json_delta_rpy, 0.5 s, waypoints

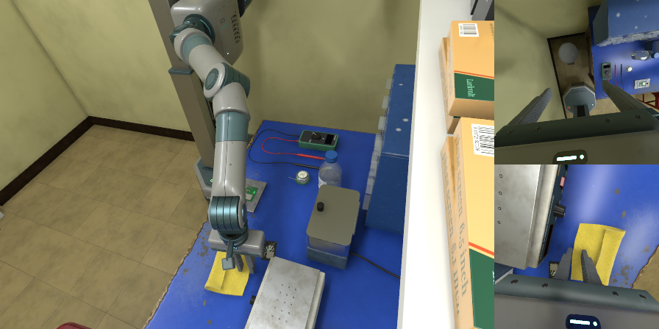R 502 -835 20, 0 0 -100, -99 -16 0, 23. L 647 -40 521, 0 0 -100, 0 -100 0, 128. Camera 757 -1125 785, -37 60 -70, 91 38 -16

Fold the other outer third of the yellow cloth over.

{"right": {"position": {"x": -0.8, "y": -1.4, "z": -8.3}, "rotation": {"roll": 0.1, "pitch": -0.3, "yaw": -0.3}}, "left": {"position": {"x": -0.2, "y": 0.2, "z": -0.1}}}
